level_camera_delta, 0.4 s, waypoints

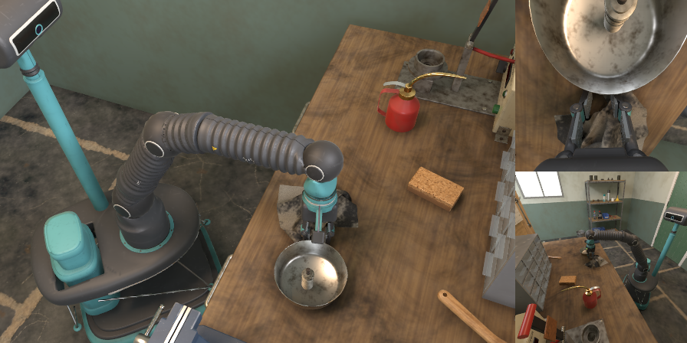R 81 966 568, -1 99 -14, -100 0 7, 31. Camera 1804, -4 78 62, 100 5 0

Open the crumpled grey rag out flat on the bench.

R491504501500500500478
